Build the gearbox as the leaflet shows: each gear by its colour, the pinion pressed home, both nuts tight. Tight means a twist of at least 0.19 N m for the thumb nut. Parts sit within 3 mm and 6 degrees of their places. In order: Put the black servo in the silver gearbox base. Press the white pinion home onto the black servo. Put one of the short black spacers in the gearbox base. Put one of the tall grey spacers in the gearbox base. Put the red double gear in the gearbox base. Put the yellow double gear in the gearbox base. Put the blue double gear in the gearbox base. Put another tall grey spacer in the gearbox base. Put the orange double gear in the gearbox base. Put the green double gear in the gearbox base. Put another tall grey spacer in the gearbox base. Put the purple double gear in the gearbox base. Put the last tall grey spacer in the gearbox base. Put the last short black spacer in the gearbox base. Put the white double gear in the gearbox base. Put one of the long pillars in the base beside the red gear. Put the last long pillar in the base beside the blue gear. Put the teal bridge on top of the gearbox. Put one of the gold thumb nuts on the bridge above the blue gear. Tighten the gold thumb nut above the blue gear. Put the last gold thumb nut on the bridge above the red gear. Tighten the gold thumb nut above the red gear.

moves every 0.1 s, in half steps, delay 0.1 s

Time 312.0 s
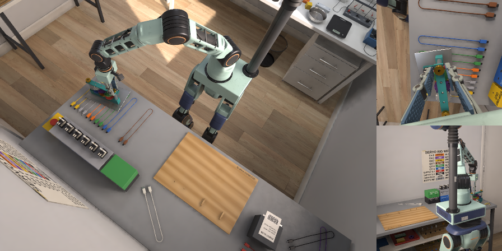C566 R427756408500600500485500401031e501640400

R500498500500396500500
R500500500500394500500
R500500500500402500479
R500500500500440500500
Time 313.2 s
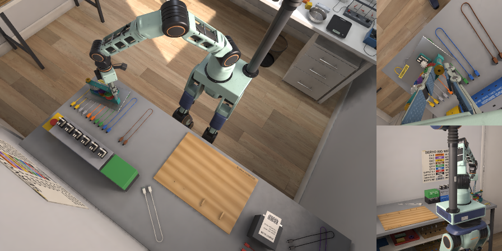C566 R427756408500600499540499408024e500638406

R500500500502602499500e506514461
R500500500500604500500
R500500500500604500500
R502500499500602500500
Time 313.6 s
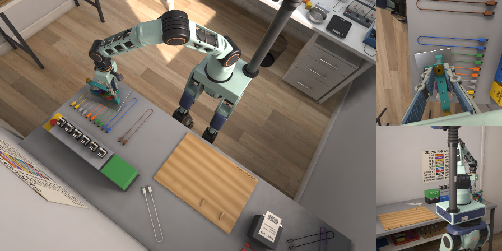C566 R426756408500600499462499407024e501641398

R502500499500604500500
R502500499502604499500
R502500499502604499500e505522462
R502500499500604500500
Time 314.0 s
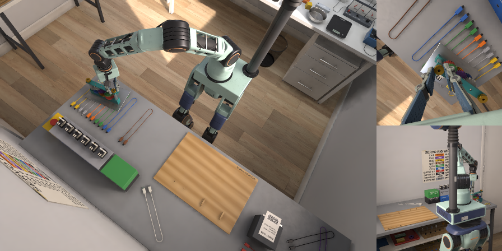C566 R426756408499600500408499461024e502644392

R500500500500604500500
R500500503502606499500
R500500500502598499500
R500500500500560500500
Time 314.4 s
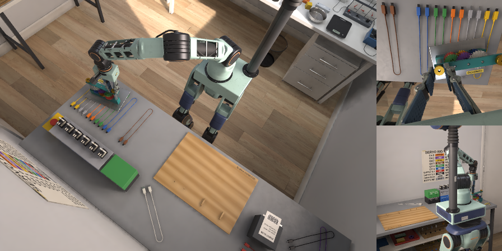C566 R427756409500600500408500539025e503649385

R500500500501522502500
hold
R500500500500500500500
R501500502500500500515
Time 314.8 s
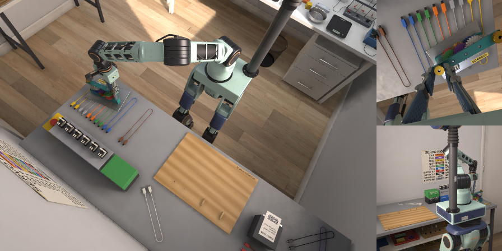C566 R427756408500600501421499562024e503650383

R500500500500500500506
hold
R500500500
hold
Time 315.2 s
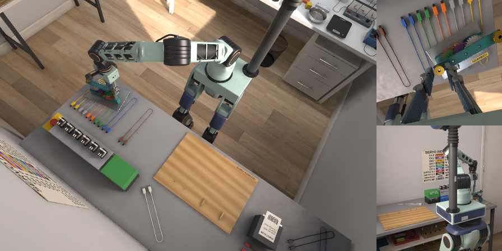C566 R427756409500600501421499562030e503650383

hold
R500500500500500500479
hold
hold
hold
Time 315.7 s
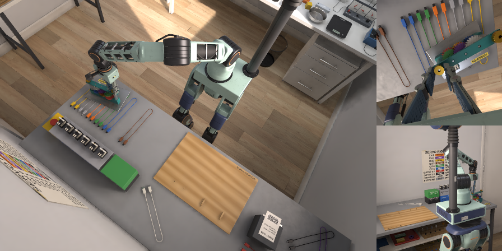C566 R427756409500600501421499562025e503650383

R500500500500506500500
R500500500500544500500e502514486
R500500500500584500500
R500500500500600500500
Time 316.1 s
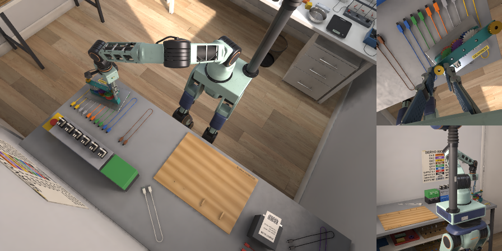C566 R427756409500600501437499578025e503651382

R500500500500598500500
R500500500500560500500
R500500500500520500500
hold
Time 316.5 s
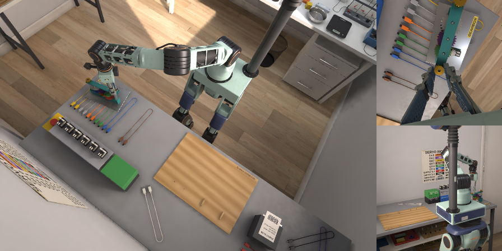C566 R427756408500600501487500599024e503655378

hold
R500500500500502500515
R500500500500502500507
hold
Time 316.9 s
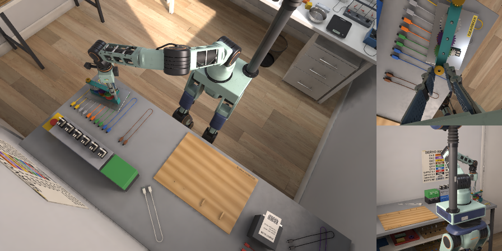C566 R427756409500600500488500599028e503656378

R500500500500500500500
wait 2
R500488500
R502472503500500500529
R507454517e512480503
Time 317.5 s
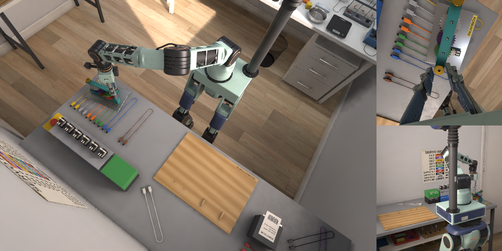C566 R427755409500600500488500599031e504655378

R513446532
R521456549
R526474563
R523486560
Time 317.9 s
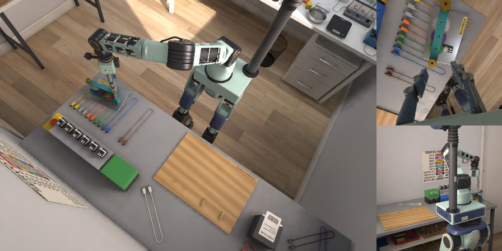C566 R430745415500600500488500599060e506649380

R520490548
R513492532
R506496518
R501498509
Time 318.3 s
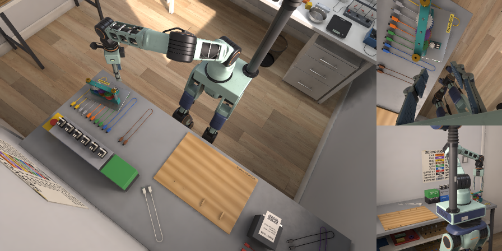C566 R434743426500600500488500599060e507645384

hold
hold
hold
hold
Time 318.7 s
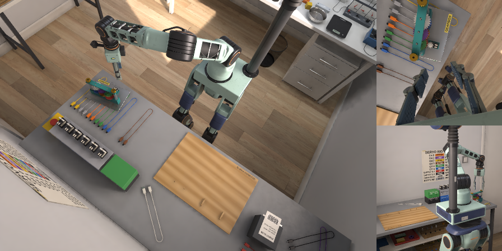C566 R435742427500600500488500599060e506645385

hold
hold
hold
hold
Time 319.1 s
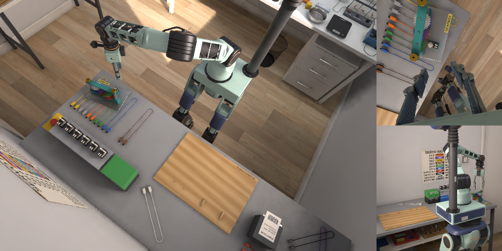C566 R435742427500600500488500599060e506645385

hold
hold
hold
hold
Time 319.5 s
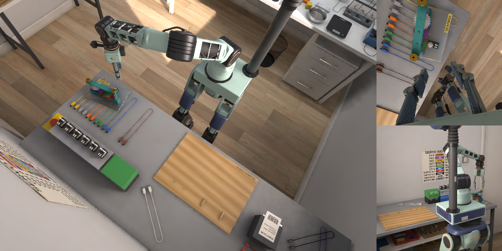C566 R435742427500600500488500599060e506645385

done
